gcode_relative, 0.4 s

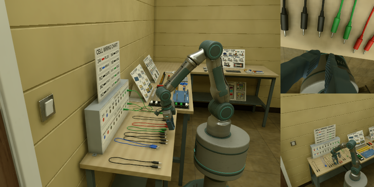R 320 159 56, -22 -21 -95, 11 -98 19, 16. Base. Camera 125 1365 716, 30 -89 -34, -95 -32 0

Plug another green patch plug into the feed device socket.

G91 G1 X4.7 Y-8.6 Z-15.7
